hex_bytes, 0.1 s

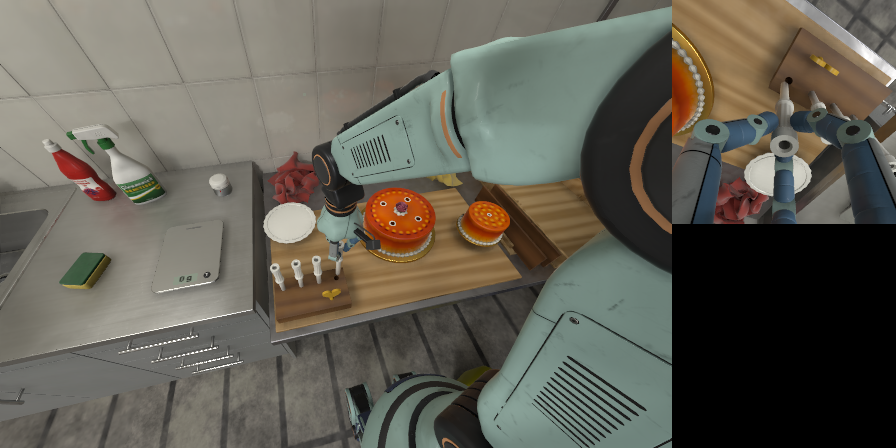R 8 490 311, 0 100 0, -98 0 -22, 14, tips 0 -14 145, 13 7 145, -13 7 145. Base. Camera 686, 0 79 62, 100 0 0

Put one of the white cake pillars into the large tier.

75876976F800800800FFF800800800800800800800800800800800800
